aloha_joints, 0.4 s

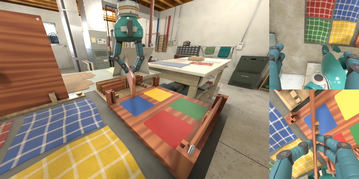R joints 118 78 -109 112 -72 70 -6, 430 -264 191, 0 0 -100, -55 -84 0, 2, tips 0 -9 145, 12 10 146, -12 10 146. L joints 0 147 40 82 -34 109 -61, 333 286 526, 0 0 -100, 0 -100 0, 126, tips 0 75 145, 12 -74 147, -12 -74 147. Torso joints 474. Base. Head -42 25. Camera 176 -62 259, 68 -61 -42, -67 -74 0
[0.007, 2.564, 0.691, 1.435, -0.589, 1.896, -1.071, 1.00, 0.000, 0.075, 0.145, 0.012, -0.074, 0.147, -0.012, -0.074, 0.147, 2.062, 1.354, -1.901, 1.959, -1.262, 1.227, -0.104, 0.02, 0.000, -0.009, 0.145, 0.012, 0.010, 0.146, -0.012, 0.010, 0.146, 0.474, 0.000, 0.000, 0.000, -0.731, 0.435]

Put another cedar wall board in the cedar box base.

[0.003, 2.564, 0.690, 1.437, -0.589, 1.894, -1.071, 1.00, 0.000, 0.075, 0.145, 0.012, -0.074, 0.147, -0.012, -0.074, 0.147, 2.104, 1.380, -1.906, 2.192, -1.306, 1.198, -0.204, 0.00, 0.000, 0.013, 0.132, 0.012, -0.008, 0.138, -0.012, -0.008, 0.138, 0.475, 0.000, 0.000, 0.000, -0.731, 0.435]
